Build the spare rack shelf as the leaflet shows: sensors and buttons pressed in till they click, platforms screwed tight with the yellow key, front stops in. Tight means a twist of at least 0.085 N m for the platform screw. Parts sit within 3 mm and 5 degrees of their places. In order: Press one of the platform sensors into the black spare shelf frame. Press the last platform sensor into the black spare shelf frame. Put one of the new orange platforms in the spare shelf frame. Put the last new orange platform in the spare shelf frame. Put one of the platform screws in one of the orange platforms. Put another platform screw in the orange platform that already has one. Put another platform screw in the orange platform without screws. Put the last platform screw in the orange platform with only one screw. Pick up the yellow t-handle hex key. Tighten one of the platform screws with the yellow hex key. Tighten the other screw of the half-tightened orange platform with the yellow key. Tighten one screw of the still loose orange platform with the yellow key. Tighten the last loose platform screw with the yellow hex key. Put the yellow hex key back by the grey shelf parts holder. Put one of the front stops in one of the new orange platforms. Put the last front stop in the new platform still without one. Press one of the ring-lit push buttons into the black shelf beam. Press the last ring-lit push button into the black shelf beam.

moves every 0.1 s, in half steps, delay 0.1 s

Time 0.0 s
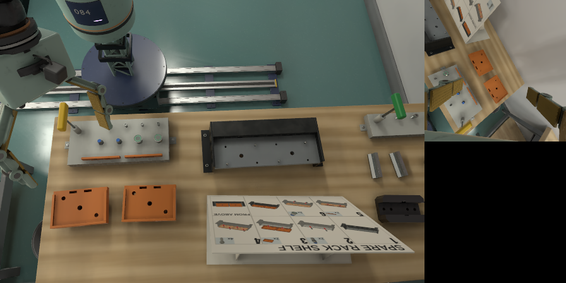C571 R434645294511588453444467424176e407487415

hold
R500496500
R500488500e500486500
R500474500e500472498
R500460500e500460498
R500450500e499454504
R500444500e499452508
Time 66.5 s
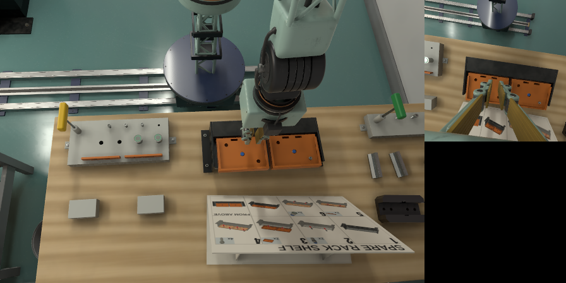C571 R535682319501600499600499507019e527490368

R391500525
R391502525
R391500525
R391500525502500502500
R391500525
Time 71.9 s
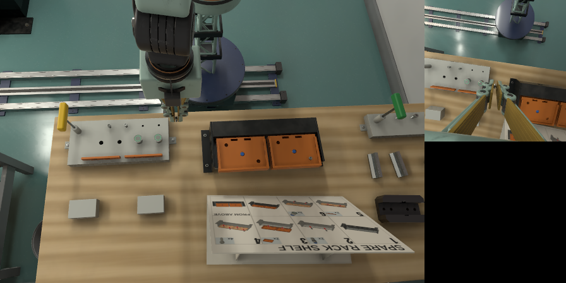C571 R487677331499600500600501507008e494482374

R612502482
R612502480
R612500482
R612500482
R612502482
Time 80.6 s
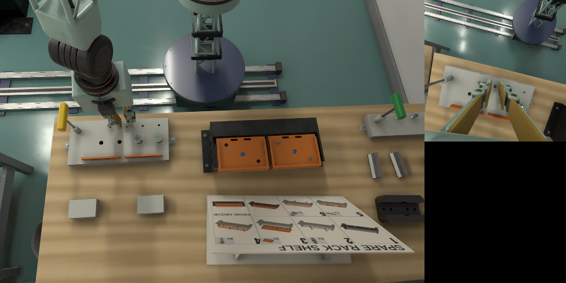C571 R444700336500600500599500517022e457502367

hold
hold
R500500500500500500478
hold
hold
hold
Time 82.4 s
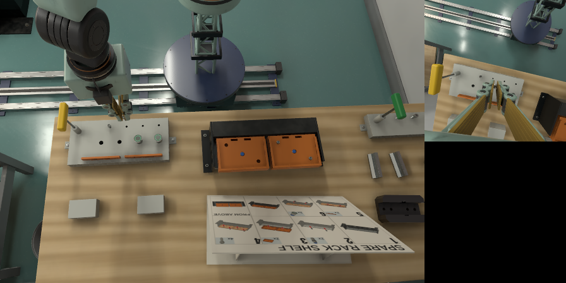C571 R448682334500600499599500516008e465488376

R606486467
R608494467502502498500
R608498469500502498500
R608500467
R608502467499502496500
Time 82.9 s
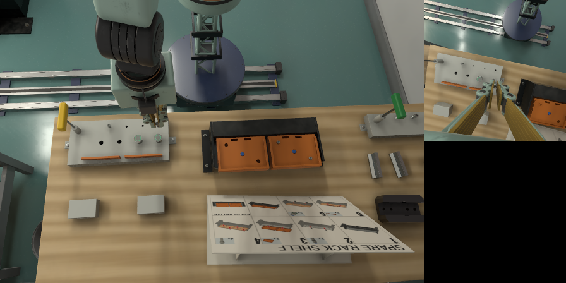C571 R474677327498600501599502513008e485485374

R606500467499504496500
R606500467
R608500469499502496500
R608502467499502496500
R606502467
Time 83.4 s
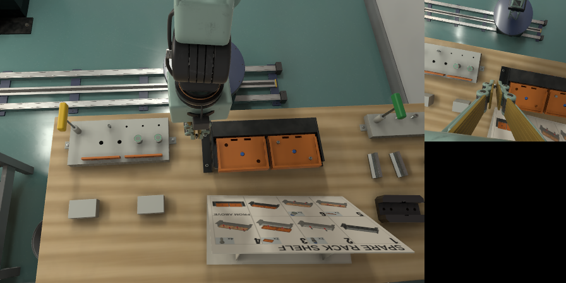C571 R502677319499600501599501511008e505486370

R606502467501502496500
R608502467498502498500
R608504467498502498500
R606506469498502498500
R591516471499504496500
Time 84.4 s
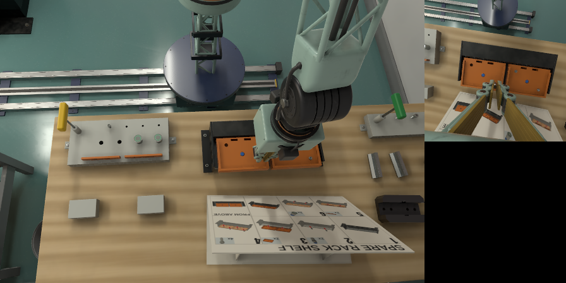C571 R544683306499600501600501507008e534497363

R500504500
hold
hold
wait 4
R498504500
R498508500
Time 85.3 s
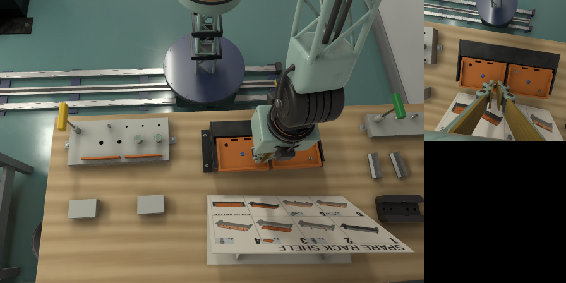C571 R544685306500600500600500507008e533498362

R498512500
R500510500
R500510500
R500512502
R500512502
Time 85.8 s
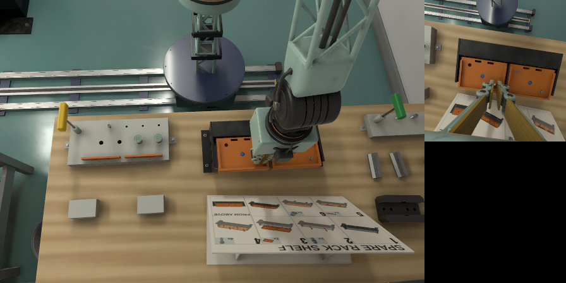C571 R544688306500600500600500507008e533499361

R500512500
R500510500
R500510500
R500508500
hold
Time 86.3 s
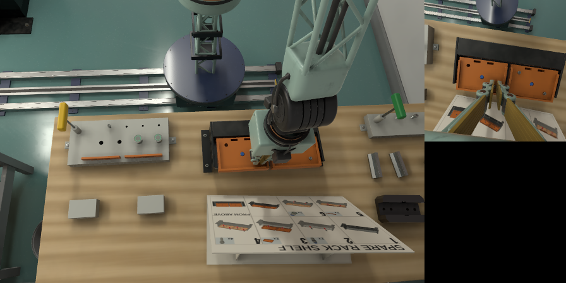C571 R544691306500600500600500507008e534502359

hold
R500500500500502500514
R500500500500502500509
R500498500
R500496498500500500509
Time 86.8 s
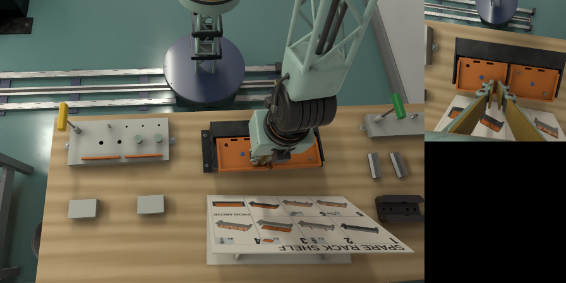C571 R544691306500600500600500507016e534502359

R500486498
R498476500
R496464501500498500500
R487462504500496500500
R456470512500494500500
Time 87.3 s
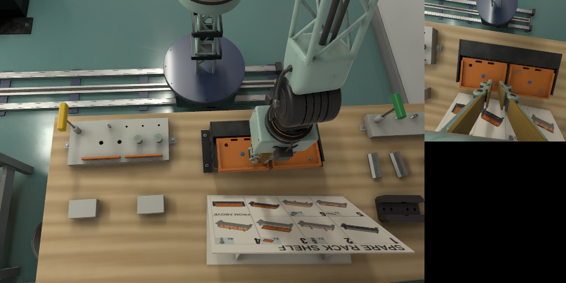C571 R543685306500600500600500507019e533498362

R422482521500494500500
R399492528502496500500
R395496527502496500504
R393498527
R393500529502496502500
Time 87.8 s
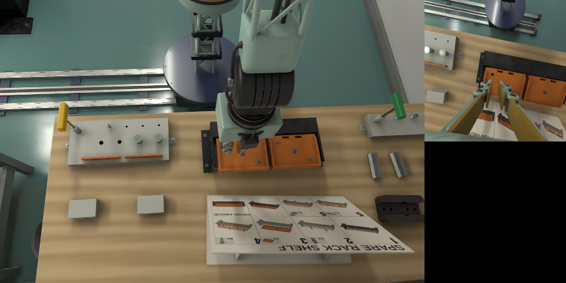C571 R522682311501600500599499512022e520492365

R393500529502494502497
R395500529502494502500
R393500527500496502500
R395500527502496502500
R393500527501494504500
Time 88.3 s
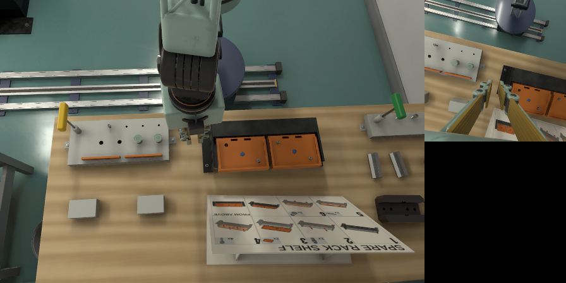C571 R494682318502600499599499516020e500490367

R393500527501494504500
R393500527
R393500529502496502504
R393500529502494502500
R393500529499494504500
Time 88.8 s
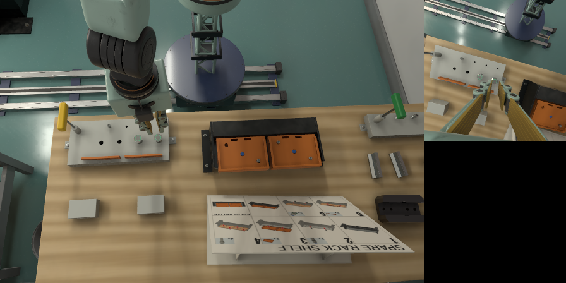C571 R467682326502600500598498521020e480489371

R395502527499496504500
R395504527501496504497
R393512527501496504500
R399522526501494504500
R424544519501494504500
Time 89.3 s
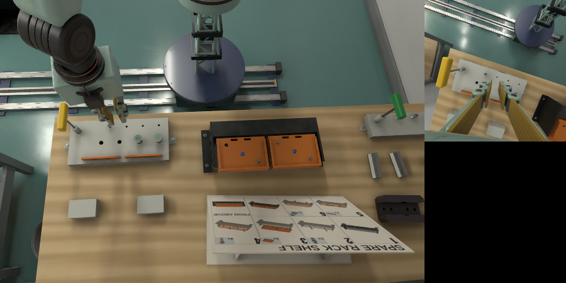C571 R440683332501600500597499525021e460490376

R454564512501494504500
R481560503499496504500
R494542501
R500522500
R502516498500500502504
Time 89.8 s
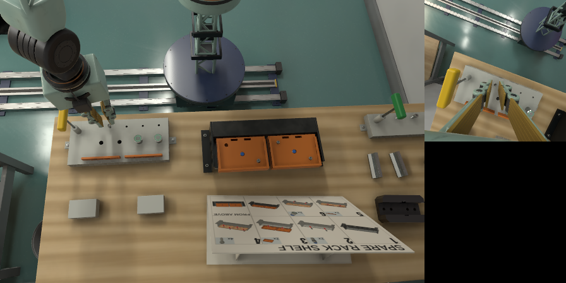C571 R431695335501600500596499529021e450500373

hold
hold
R500500500500500500497
hold
hold
hold
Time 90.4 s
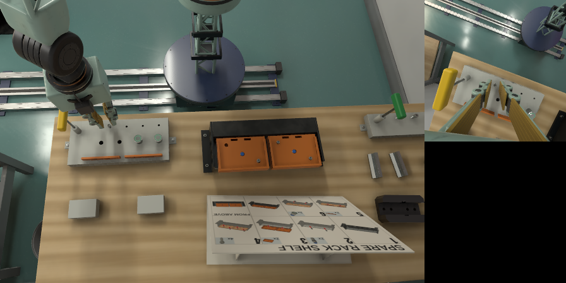C571 R431697335500600500596500529025e449501371

hold
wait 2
R500508500
R500516500
R500520500
R500516500
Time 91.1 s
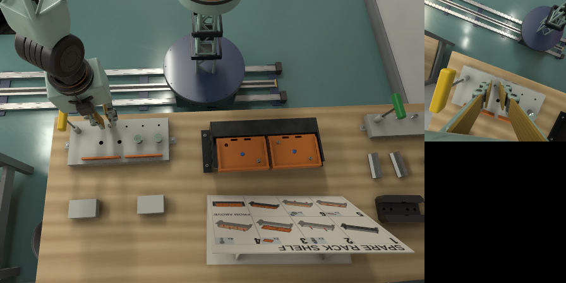C571 R431699335501600500596499529022e449503371

R500512500
R500508500
hold
hold
R500500500500500502478
hold
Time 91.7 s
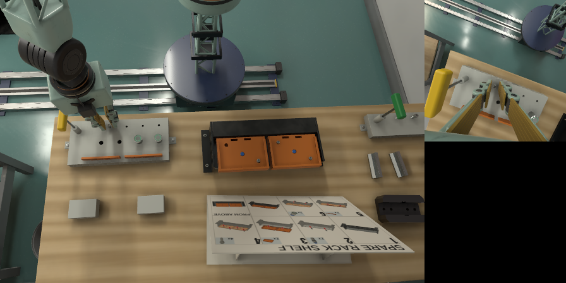C571 R431701335500600500596500529022e448505369

R502500500500500500500
hold
hold
hold
hold
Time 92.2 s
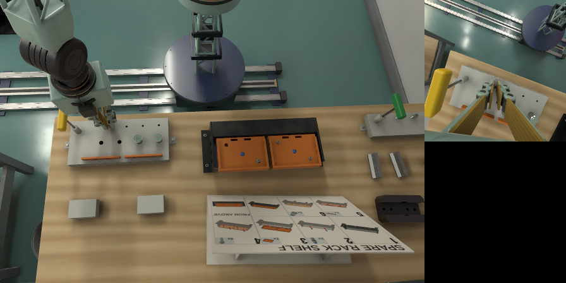C571 R431701335500600500596500529008e449505369

hold
R500484500
R500466500
R500442500500502500500
R502428498500504500500
R521416495502506498500
R546418492502508498500
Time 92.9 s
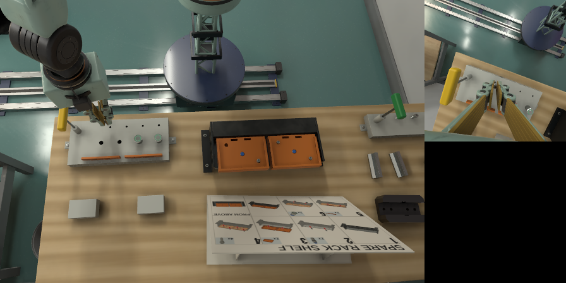C571 R431691334500600499596501528008e451496375

R573442486502508500500
R594466481502506500500
R606486479502506498500
R610496479502506498500
R608498479501506496500
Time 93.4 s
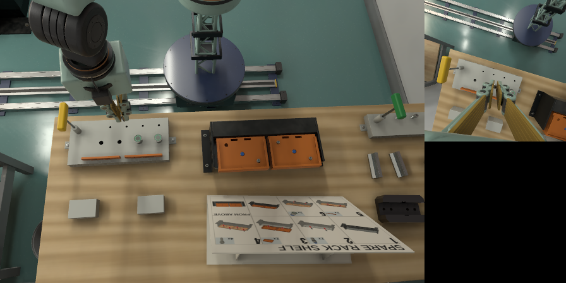C571 R450677331499600500598501521008e468485378

R608500477499504496500
R608500479499504496500
R608502479501506496500
R608502479501506496500
R608502479501506496500
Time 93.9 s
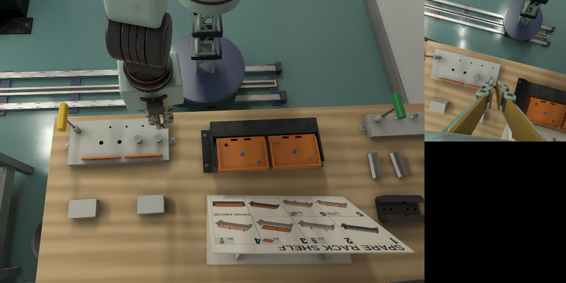C571 R478677326499600500599501516008e488484373

R608500479498506498500
R610500478498506498500
R610502478499504496500
R606508479501504496500
R589518483501506496500
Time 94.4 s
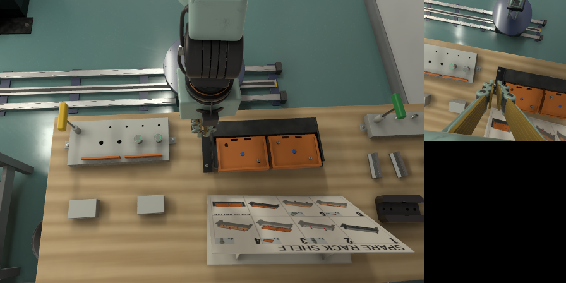C571 R506677321498600500599502511008e508485370

R571530486499506496500
R540536492499504496500
R514534498
R500524500
R498514502
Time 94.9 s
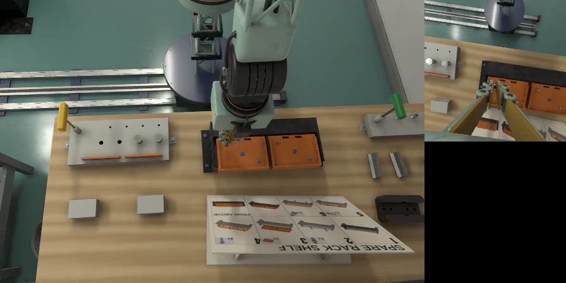C571 R521684318499600501600501507008e518491365

hold
hold
hold
hold
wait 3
R500504500
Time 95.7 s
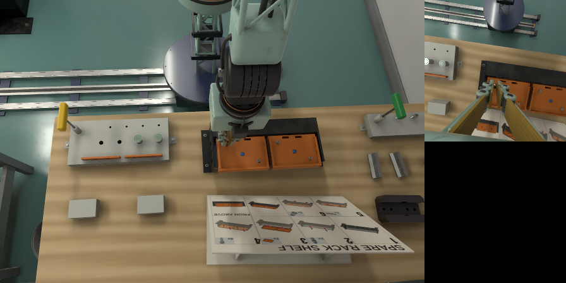C571 R521685318500600500600500507008e518492364

R500508498
R500510498
R500510500
R500510502
R500512500
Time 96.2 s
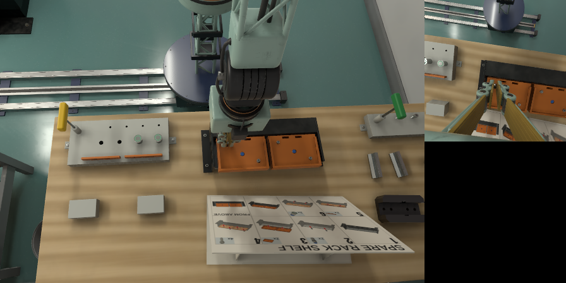C571 R521687318500600500600500507008e518494363

R500512500
R500512500
R500512500
R500512500
R500508500
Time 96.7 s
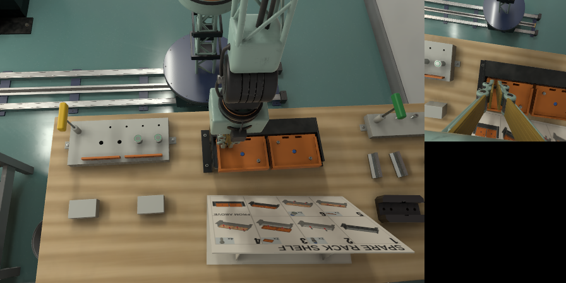C571 R521691318500600500600500507008e518496361

R500504500
hold
hold
R500500500500502500514
R500500500500502500507
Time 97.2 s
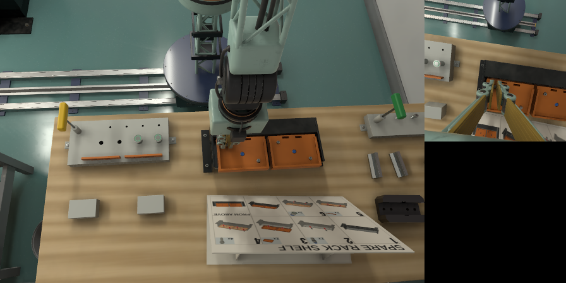C571 R521691318500600500600500507008e518497361

R500500500500500500500
hold
R500500500
hold
R500496500500500500504
R500488500
R500476500
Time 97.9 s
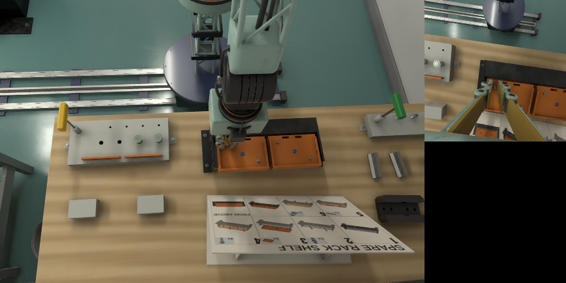C571 R521691318500600500600500507015e518497361

R500462500
R500448500500500500503
R498426500
R492408501
R463408503502500500503
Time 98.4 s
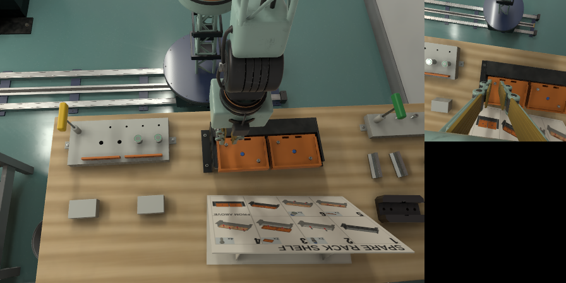C571 R521680318500600500600500507022e517488368

R430424506502500500504
R404450508
R391470513
R385486512
R381496513502500502504
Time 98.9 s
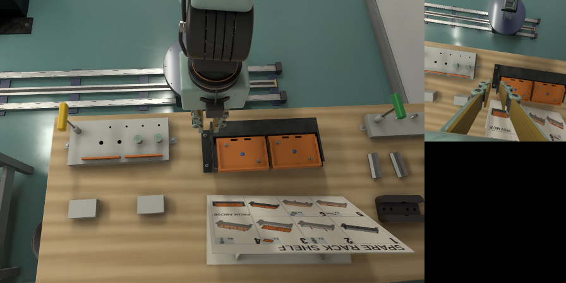C571 R503662320501600499600499507026e505476380

R383500513
R383502513
R383502511
R383502513500500502503
R383500513
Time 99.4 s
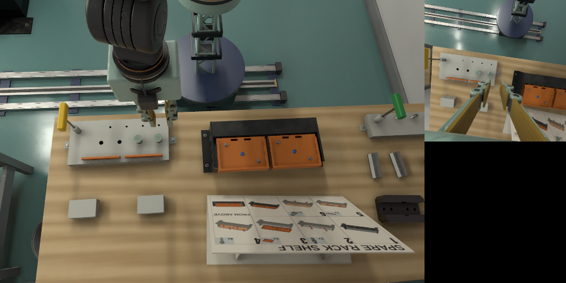C571 R473662323501600500600499507030e486476382

R383502513
R383502513501500504500
R383502513501500504504
R383500513
R383502511
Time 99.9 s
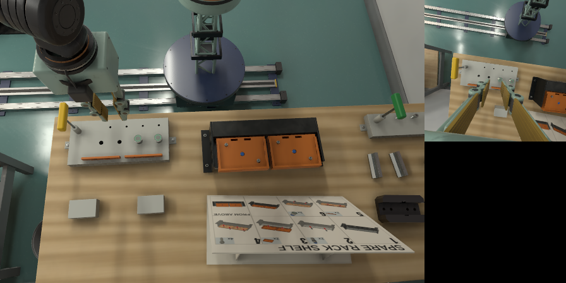C571 R444662326502600500600498507037e467478386

R385504514
R385506512499500504503
R395514513
R410524509
R445534504
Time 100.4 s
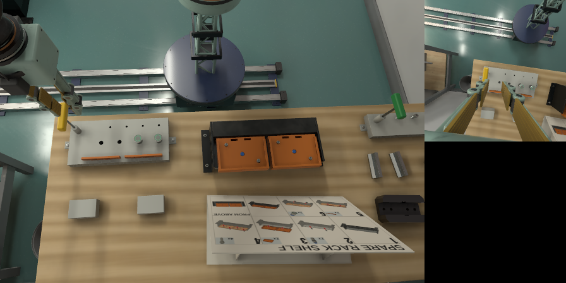C571 R415663329502600500600498507040e449483389

R479536503
R498526500
R502514500
R500506500
hold
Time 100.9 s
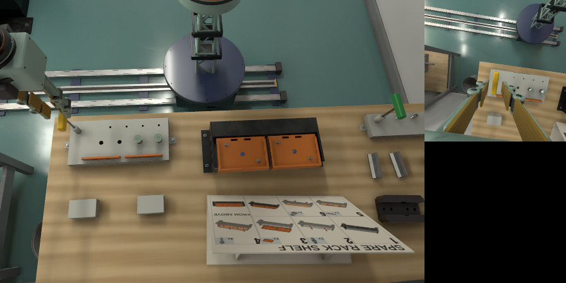C571 R408670330501600500600499507040e444489387

hold
hold
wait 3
R500516500
R500534500500500500494
R500544498
